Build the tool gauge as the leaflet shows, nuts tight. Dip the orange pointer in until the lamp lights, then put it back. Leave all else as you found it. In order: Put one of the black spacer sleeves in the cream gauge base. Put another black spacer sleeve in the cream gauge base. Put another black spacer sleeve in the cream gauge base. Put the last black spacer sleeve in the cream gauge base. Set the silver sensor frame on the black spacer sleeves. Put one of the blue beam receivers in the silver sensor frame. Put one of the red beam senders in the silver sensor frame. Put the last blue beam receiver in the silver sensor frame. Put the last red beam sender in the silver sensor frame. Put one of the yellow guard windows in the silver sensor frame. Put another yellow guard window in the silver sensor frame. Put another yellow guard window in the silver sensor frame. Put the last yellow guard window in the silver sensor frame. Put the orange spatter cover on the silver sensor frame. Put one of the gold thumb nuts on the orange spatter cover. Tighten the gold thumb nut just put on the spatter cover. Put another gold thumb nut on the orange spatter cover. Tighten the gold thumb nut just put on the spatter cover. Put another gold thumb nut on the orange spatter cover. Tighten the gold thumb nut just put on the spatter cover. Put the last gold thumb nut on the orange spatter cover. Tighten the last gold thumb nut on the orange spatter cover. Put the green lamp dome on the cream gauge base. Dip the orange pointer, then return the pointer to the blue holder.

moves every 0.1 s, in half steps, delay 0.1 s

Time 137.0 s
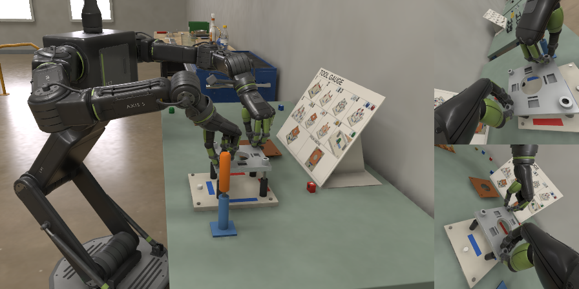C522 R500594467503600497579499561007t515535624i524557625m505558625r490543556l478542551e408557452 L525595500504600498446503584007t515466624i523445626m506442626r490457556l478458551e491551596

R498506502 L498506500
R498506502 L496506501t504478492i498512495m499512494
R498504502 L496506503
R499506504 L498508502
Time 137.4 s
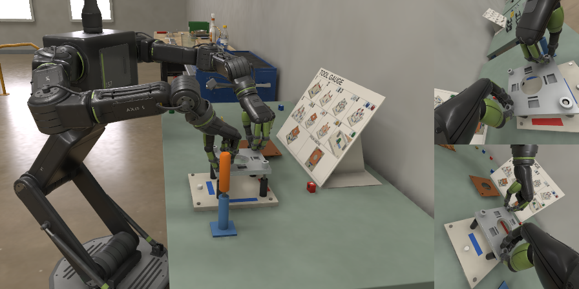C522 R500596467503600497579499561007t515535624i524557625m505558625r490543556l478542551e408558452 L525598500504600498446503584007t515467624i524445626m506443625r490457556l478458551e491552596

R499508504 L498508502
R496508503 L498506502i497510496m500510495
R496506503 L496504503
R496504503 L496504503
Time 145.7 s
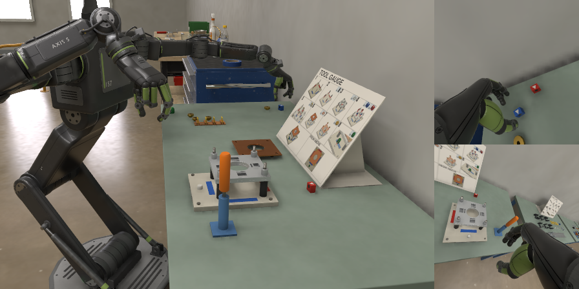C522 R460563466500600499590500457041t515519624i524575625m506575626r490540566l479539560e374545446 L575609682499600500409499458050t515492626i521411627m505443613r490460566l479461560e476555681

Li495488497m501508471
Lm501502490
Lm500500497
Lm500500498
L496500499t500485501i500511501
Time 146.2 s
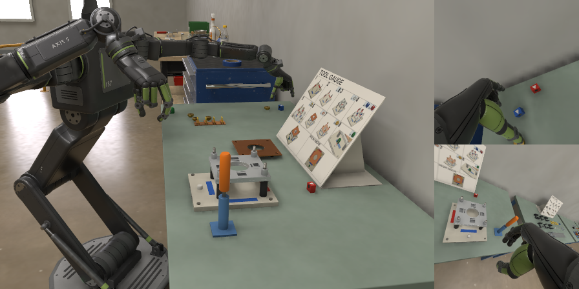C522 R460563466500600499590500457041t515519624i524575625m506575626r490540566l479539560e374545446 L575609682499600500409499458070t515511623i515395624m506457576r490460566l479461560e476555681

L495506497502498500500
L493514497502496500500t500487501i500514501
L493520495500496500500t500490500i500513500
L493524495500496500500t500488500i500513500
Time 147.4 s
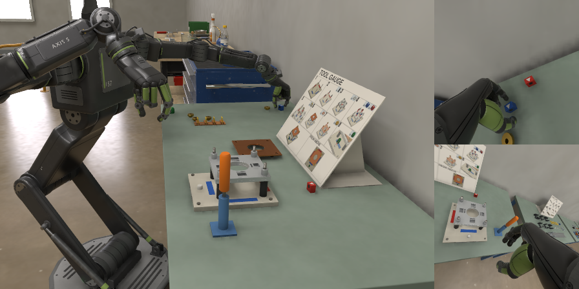C522 R460563466500600499590500457041t515519624i524575625m506575626r490540566l479539560e374545446 L574619681499600500411500454024t515481625i515428625m506457574r490460566l479461560e476558681

Lt500499500i499498501m500500501r500500501
Lt500504501i499494501m500500501r500500501l500500501
hold
Lt500501500
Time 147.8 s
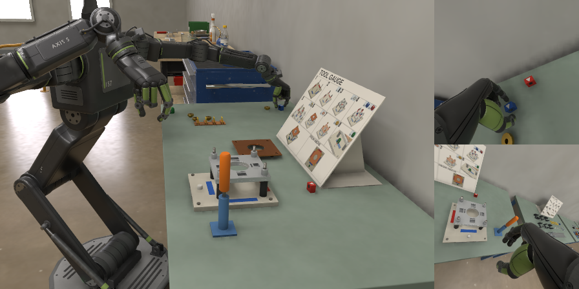C522 R460563466500600499590500457041t515519624i524575625m506575626r490540566l479539560e374545446 L574619681499600500411500454019t515478624i515429625m506457574r490460566l479461560e476558681

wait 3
Lt500495500i500505500
hold
Lt500495500i500505500
Lt500496500i500505500
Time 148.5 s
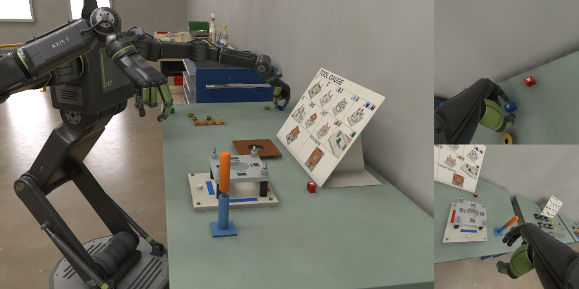C522 R460563466500600499590500457041t515519624i524575625m506575626r490540566l479539560e374545446 L574619681499600500411500454016t515475624i515431625m506457574r490460566l478461560e476558681

Lt500496500i500505500
Lt500496500i500505500
Lt500496500i501505500
Lt500496500i501505500
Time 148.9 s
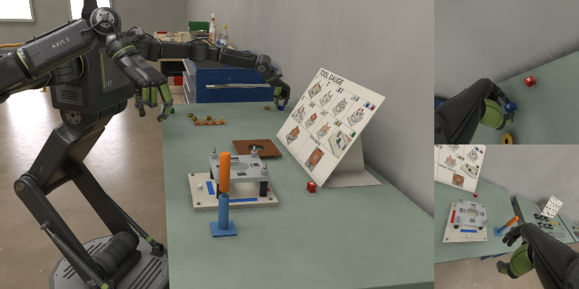C522 R460563466500600499590500457041t515519624i524575625m506575626r490540566l479539560e374545446 L574619681499600500411500454009t515471624i515436625m506457574r490460566l478461560e476558681

Lt500496500i501505500
Lt500496500i500505500
Lt500498499i500503499
Lt500493498i500507497m500500498r500500498l501500498
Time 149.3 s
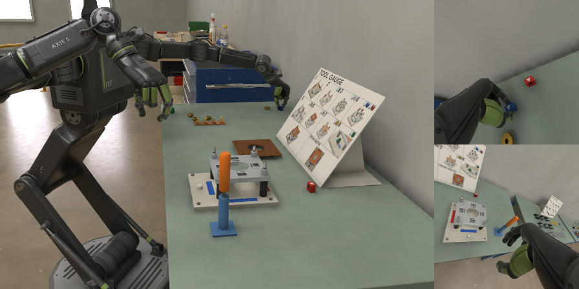C522 R460563466500600499590500457041t515519624i524575625m506575626r490540566l479539560e374545446 L574619681499600500411500454004t515467625i516440626m506457574r490460566l478461560e476558681

Lt501489496i502511496m500500497r500500497
Lm500500497r500500497l501500497
Lt501488497m500500497r500500497
Lt501489497m500500497r500500497l501500497
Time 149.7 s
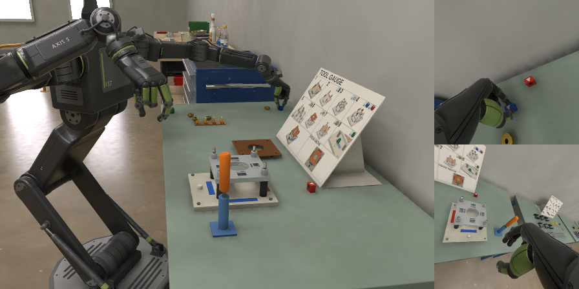C522 R460563466500600499590500457041t515519624i524575625m506575626r490540566l479539560e374545446 L574619681499600500411500454003t515467624i516441625m506457572r490460564l479461558e476558681

Li501511496m500500497r500500497
Lm500500497r500500497l500500498
Lm500500497r500500497l500500498
L498494498
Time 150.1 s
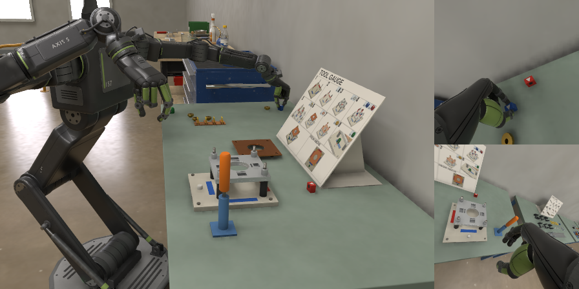C522 R460563466500600499590500457041t515519624i524575625m506575626r490540566l479539560e374545446 L574619681499600500411500454002t515466624i516441625m506456568r490460560l479461554e476558681

L495482495502506500500m500500497r500499498l500499498
L492468487502512500500
R496500499 L484464470500522500500
L476468456498530500500m500499498r499499499l500499499e476480525
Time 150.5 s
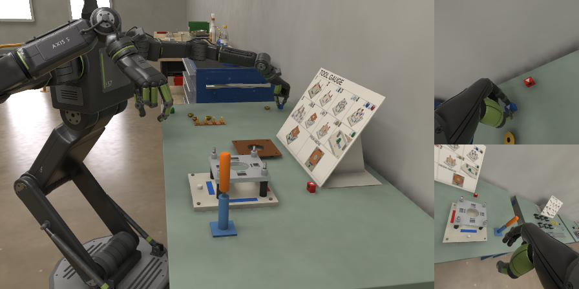C522 R460563466500600499590500457041t515519624i524575625m506575626r490540566l479539560e374545446 L573616680499600501409500458002t515466624i516441625m507456565r491459558l479460552e475557682

L470474449500534500500
L469478443500538500500
L469480441498538500500r500498499l500499499
L467482441498538500500
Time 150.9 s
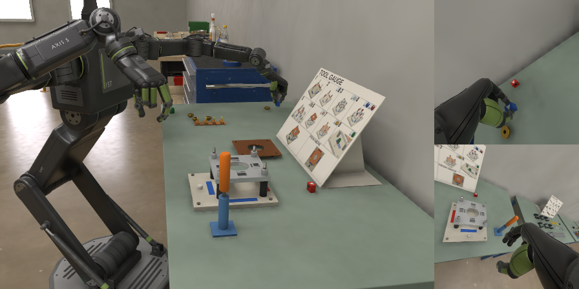C522 R460564466500600499590500457041t515519624i524575625m506575626r490540566l479539560e374546446 L567611669500600502402500482003t515466624i516441625m507455563r490459557l478459551e470554687

L465484441500538500500
L465486441500538502500
L465484441498538502500
L467484441498536500500
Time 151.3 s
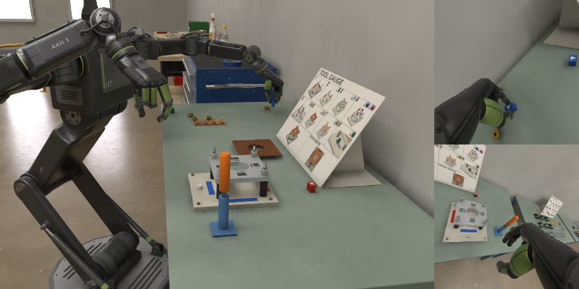C522 R460564466500600499590500457041t515519624i524575625m506575626r490540566l479539560e374546446 L560608656500600502401500511003t515466624i516441625m507455563r490457556l478458551e467553691

L467486443500536500500
L467486443500538500500
L465486443498538500500
L465484443498538500500
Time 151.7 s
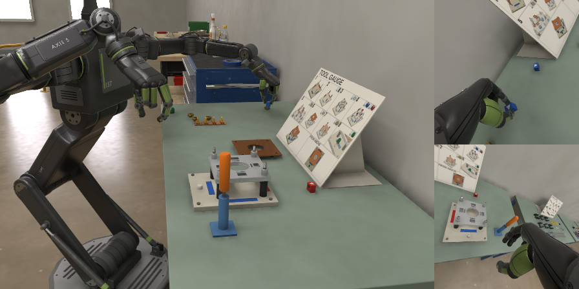C522 R460564466500600499590500457041t515519624i524575625m506575626r490540566l479539560e374546446 L553605644500600502408500539003t515466624i516441625m507455563r490457556l478458551e465553691

L467484443500536500500
L469484441500536500500
L469486441500538502500e516494489
L467488441500538502500
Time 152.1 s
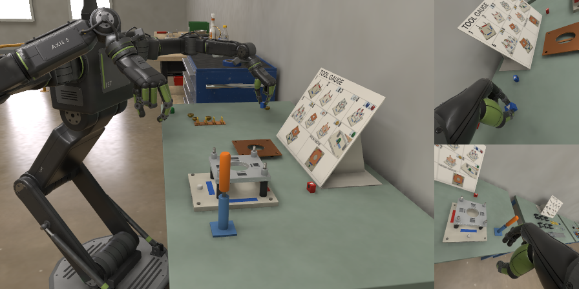C522 R460564466500600499590500457041t515519624i524575625m506575626r490540566l479539560e374546446 L546602631501600502422500563003t515466624i516441625m507455563r490457556l478458551e466553691

L466488439498538500500
L465488441498538500500
L463488444500536500500
L465486443500536500500
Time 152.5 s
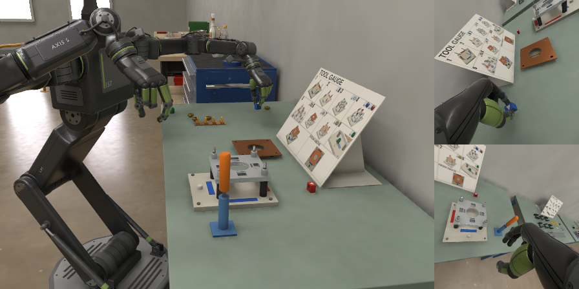C522 R460564466500600499590500457041t515519624i524575625m506575626r490540566l479539560e374545446 L540600620501600501441499581003t515466624i516441625m507455563r490457556l478458551e470552688

L465488443500538502500
L467488443498538502500
L469486443498536500500
L467486443500536500500
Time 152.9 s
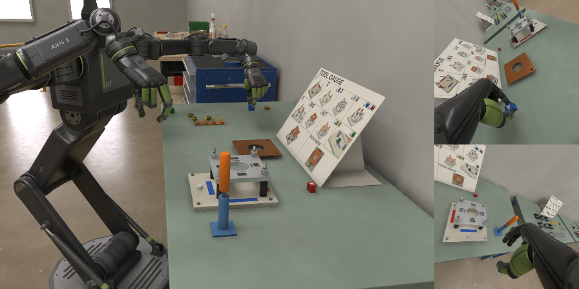C522 R460564466500600499590500457041t515519624i524575625m506575626r490540566l479539560e374545446 L531598606500600501470499595003t515466624i516441625m507455563r490457556l478458551e475553683

L465484443500538500500e532496464
L467484441500538500500e533494459
L469486441500536500500
L469488441498536500500
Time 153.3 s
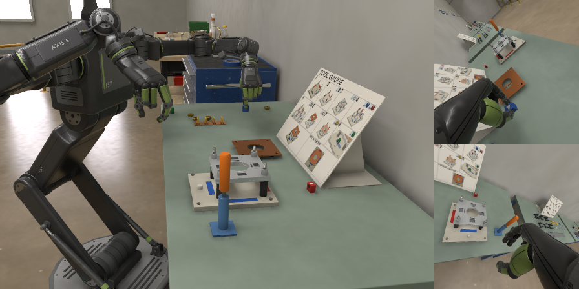C522 R460564466500600499590500457041t515519624i524575625m506575626r490540566l479539560e374546446 L524595593501600501498499600003t515466624i516441625m507455563r490457556l478458551e482553675

L467488443498538500500
L466486445500538500500
L468486445500536500500
L471488442500536500500
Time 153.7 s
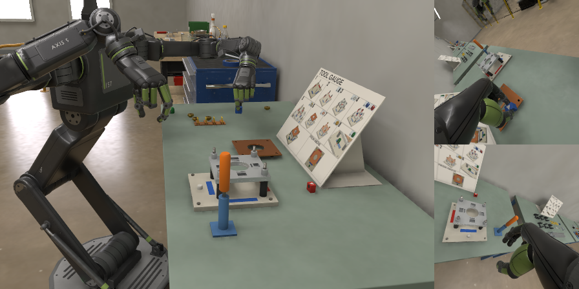C522 R460564466500600499590500457041t515519624i524575625m506575626r490540566l479539560e374546446 L518593582501600500523499597003t515466624i516441625m507455563r490457556l478458551e488554665

L467488443500538500500e527494436
L466488445500538500500e525490435
L465486443500536500500
L465486443500536500500
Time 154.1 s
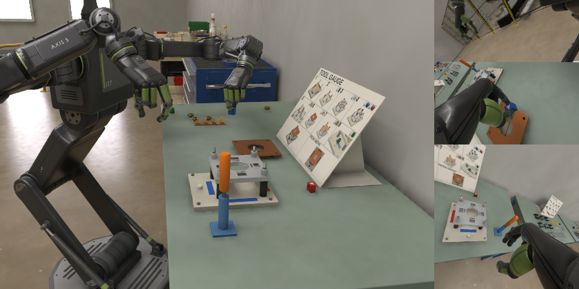C522 R460564466500600499590500457041t515519624i524575625m506575626r490540566l479539560e374545446 L511590567501600500552499585003t515466624i516441625m507455563r490457556l478458551e494553651

L465486443500538500500
R498496502 L466488445500538500500
L468488447500536500500
L468488449500534500500
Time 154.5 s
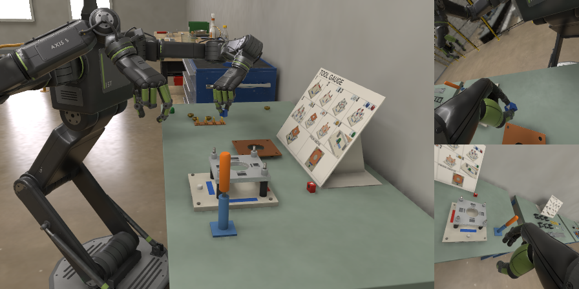C522 R460564465500600499590500457041t515519624i524575625m506575626r490540566l479539560e374545446 L504588554501600500574499567003t515466624i516441625m507455563r490457556l478458551e497552635

L471488454500532500500e500486431
L477488462498526500500
L482490471498520500500
L486494480500516500500
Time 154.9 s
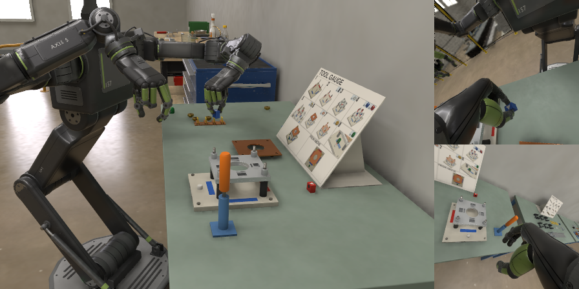C522 R460564465500600499590500457041t515519624i524575625m506575626r490540566l479539560e374545446 L498585544501600500588499547003t515466624i516441625m507455563r490457556l478458551e497550620

L492496491
hold
hold
hold
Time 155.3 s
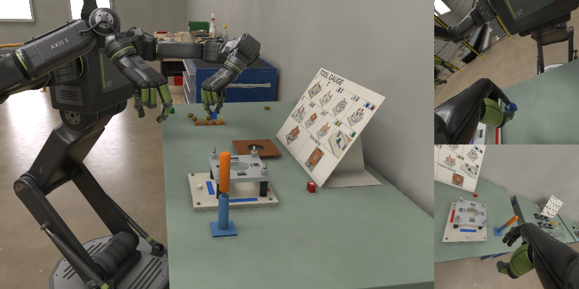C522 R460564465500600499590500457041t515519624i524575625m506575626r490540566l479539560e374545446 L496585540501600500591499541003t515466624i516441625m507455563r490457556l478458551e496549615

L498498502
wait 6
L499498504
hold
L499498504
hold
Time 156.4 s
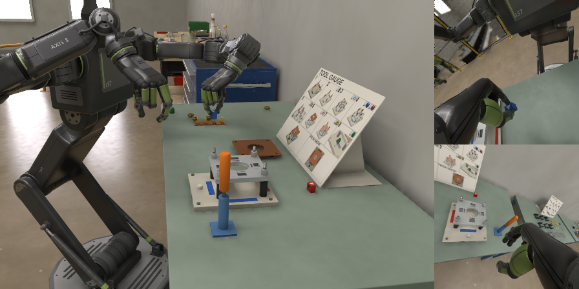C522 R460564465500600499590500457041t515519624i524575625m506575626r490540566l479539560e374545446 L496585541501600500591499541003t515466624i516441625m507455563r490457556l478458551e496550616

hold
B501500499
B507496491
B519489477
B531481461
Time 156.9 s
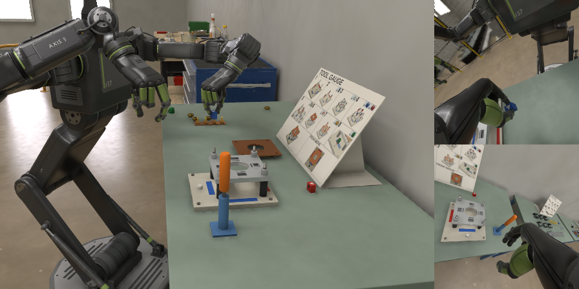C522 R459563464500600499589499455041t515519624i524575625m506575626r490540566l479539560e373545445 L496584538501600499592499540003t515466624i516441625m507455563r490457556l478458551e498550614

B540474450
B545471444
B545472445
B540475449
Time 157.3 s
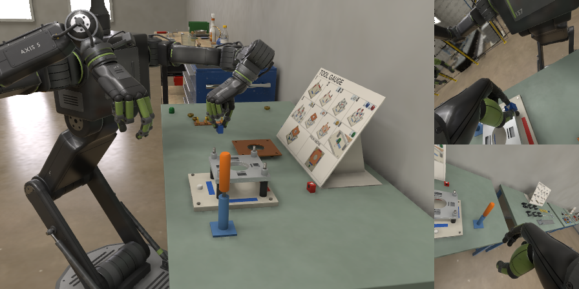C522 R453564435499600500581500442041t515519624i524575625m506575626r490540566l479539560e366545433 L502585503501600500597499525003t515466624i516441625m507455563r490457556l478458551e512550582

B530481461
L495492515 B519488476
B507496491
hold
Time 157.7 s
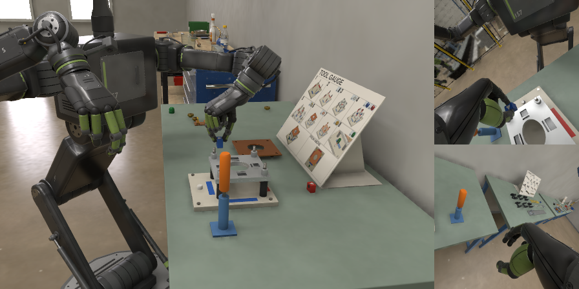C522 R446564418500600500575500434041t515519624i524575625m506575626r490540566l479539560e357545424 L501585481501600500599499515003t515466624i516441625m507455563r490457556l478458551e522549555

hold
hold
hold
hold
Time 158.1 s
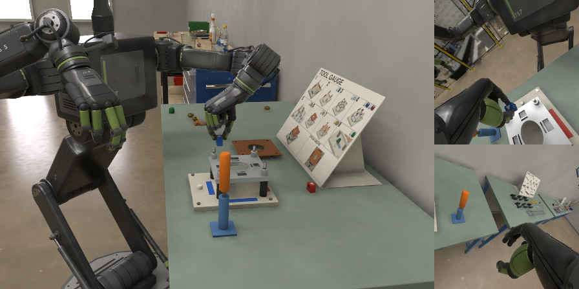C522 R446563420500600499575500434041t515519624i524575625m506575626r490540566l479539560e357545424 L501585483501600499599499515003t515466624i516441625m507455563r490457556l478458551e522550555

hold
hold
hold
Lt500489496
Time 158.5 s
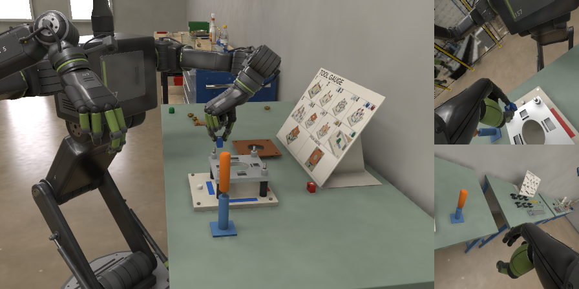C522 R446564419500600500575500434041t515519624i524575625m506575626r490540566l479539560e357545424 L501585482501600500599499515003t515466624i516441625m507455563r490457556l478458551e522550554

L498506502
L498530500
L498548500
L500546502
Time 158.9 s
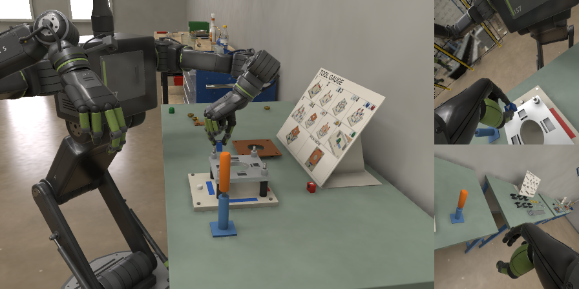C522 R446564419500600499575500434041t515519624i524575625m506575626r490540566l479539560e357545424 L501590482501600500599499515003t514466624i516441625m507455563r490457556l478458551e522551554

L501534504498500500500
L501518504
hold
hold
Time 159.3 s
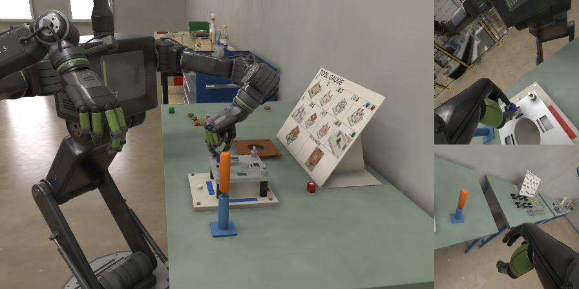C522 R446564419500600499575500434041t515519624i524575625m506575626r490540566l479539560e357545424 L501596482501600499599499515003t514466624i516441625m507455563r490457556l478458551e522556555

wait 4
L499500504500496500500
L501502506500492500500
L501504506500492500500
L501508506
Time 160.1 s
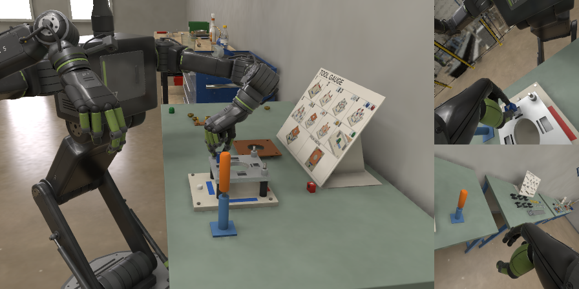C522 R446564419500600499575500434041t515519624i524575625m506575626r490540566l479539560e357545424 L501596482501600500598499518003t514466624i516441625m507455563r490457556l478458551e522556556

L499512504
L499514504
L498508502
hold
